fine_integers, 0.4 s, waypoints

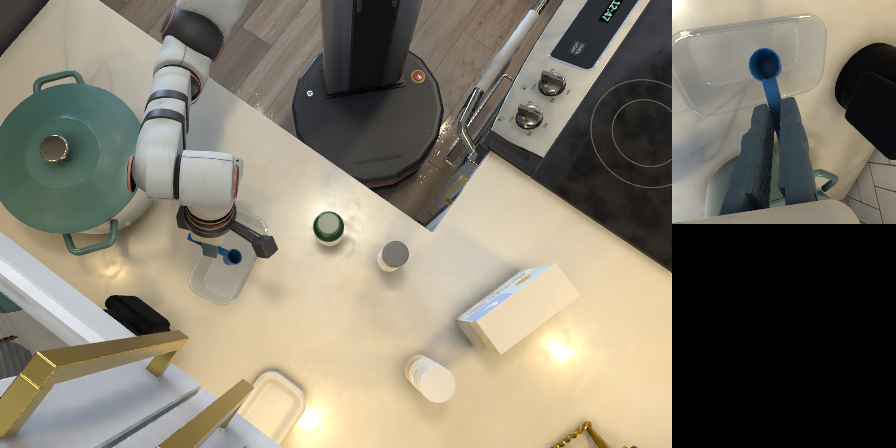R 497 -386 134, 25 -24 -94, 89 -32 32, 11. Camera 617 -210 936, -15 3 -99, 16 99 0
49718,-38552,13365,23002,15774,1050,1061

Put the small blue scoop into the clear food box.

49848,-38381,10144,23045,15763,1145,24
